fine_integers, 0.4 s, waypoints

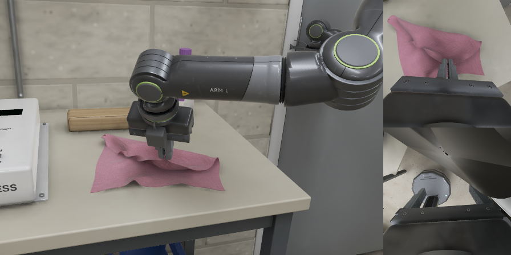R 325 -234 855, 0 0 -100, 0 -100 0, 110. L 471 485 875, 15 -48 -86, -96 -28 -1, 4. Camera 129 1100 1207, 40 -84 -37, -89 -44 6
32547,-23351,85481,31393,-1,-36,11000,47112,48534,87470,22088,-16685,6094,363

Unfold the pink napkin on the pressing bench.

32525,-23390,85476,31388,3,-41,11000,48067,39578,93791,25517,-19992,2959,681
